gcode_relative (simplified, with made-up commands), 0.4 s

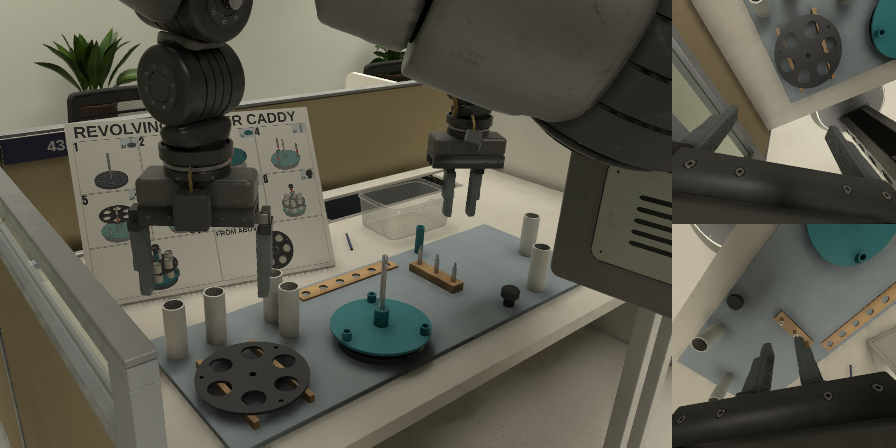R 460 -217 908, 0 1 -100, 64 77 1, 27. L 450 269 955, 0 0 -100, -71 -71 0, 110. Base. Camera -40 581 1268, 64 -66 -39, -71 -70 3

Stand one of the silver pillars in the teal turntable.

T1 G91 G1 X-0.7 Y-2.2 Z-58.9 A-0.2 B0.3 C-0.1 S30.0
